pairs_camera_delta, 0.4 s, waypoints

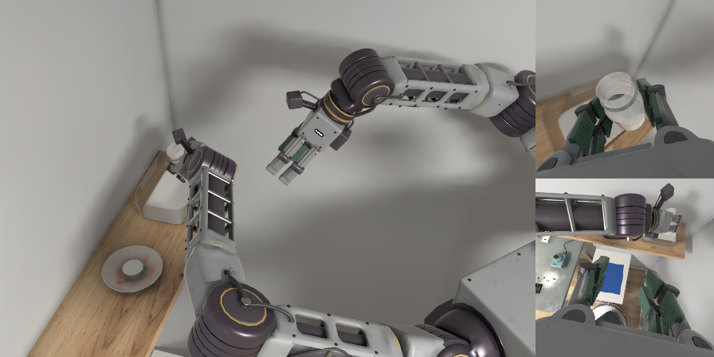R 37 -32 1175, -54 57 62, 32 -54 78, 60. L -190 -45 1435, -35 -12 93, 60 -79 13, 50. Camera 1054, 0 -74 -67

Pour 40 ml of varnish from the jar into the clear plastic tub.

R: position x=+0 y=+0 z=+0 rotation rx=+0.0 ry=+0.0 rz=+0.0 | L: position x=-17 y=+56 z=-61 rotation rx=-7.1 ry=-3.1 rz=+15.7 grip=-9
